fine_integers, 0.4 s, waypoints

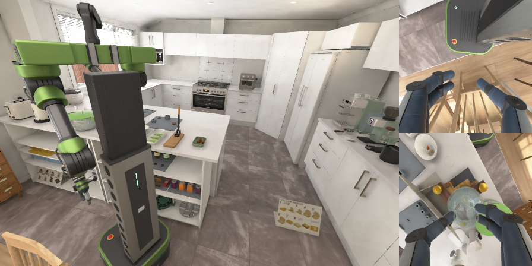R 774 -298 1326, 0 0 -100, 7 100 0, 34, tips 0 -26 145, 12 25 146, -12 26 146. L 36 219 840, 0 0 -100, -100 0 0, 40, tips 0 29 145, 12 -28 146, -12 -28 146. Base. Camera -927 384 1675, 55 -71 -44, -78 -63 4
77414,-29838,132603,-1139,-31386,-68,3440,0,-2615,14453,1152,2463,14578,-1151,2606,14616,3640,21934,84020,-22234,22177,55,3962,0,2881,14505,1152,-2791,14641,-1151,-2790,14641,0,0,0

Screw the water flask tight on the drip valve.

77308,-29911,132609,-3142,-31247,-32,1953,0,-1472,14155,1152,1630,14383,-1151,1617,14320,3654,21930,84031,-22228,22172,65,3892,0,2906,14509,1151,-2730,14655,-1151,-2730,14655,21,3,-2
